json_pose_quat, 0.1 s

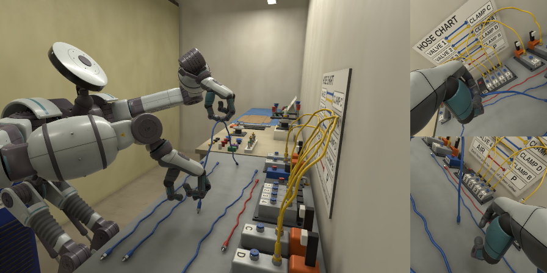R 764 -248 78, 0 0 -100, 91 42 0, 13, tips 24 34 134, 26 82 135, 9 54 93. L 788 22 277, 5 1 -100, -100 1 -5, 0, tips 24 -47 134, 28 -66 136, 9 -56 78. Base. Camera 1027 -892 433, -30 93 -22, 95 32 1
{"right": {"position": [0.764, -0.248, 0.078], "rotation": [0.001, 0.539, 0.842, 0.001], "gripper": 0.013, "thumb": [0.024, 0.034, 0.134], "index": [0.026, 0.082, 0.135], "middle": [0.009, 0.054, 0.093]}, "left": {"position": [0.788, 0.022, 0.277], "rotation": [0.019, -0.703, 0.711, -0.014], "gripper": 0.000, "thumb": [0.024, -0.047, 0.134], "index": [0.028, -0.066, 0.136], "middle": [0.009, -0.056, 0.078]}, "base": [0.000, 0.000, 0.000]}

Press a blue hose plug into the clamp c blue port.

{"right": {"position": [0.764, -0.247, 0.078], "index": [0.026, 0.081, 0.135], "middle": [0.008, 0.054, 0.093]}, "left": {"position": [0.789, 0.022, 0.282], "rotation": [0.020, -0.703, 0.710, -0.014], "thumb": [0.025, -0.056, 0.130], "index": [0.030, -0.057, 0.132], "middle": [0.009, -0.055, 0.079]}}
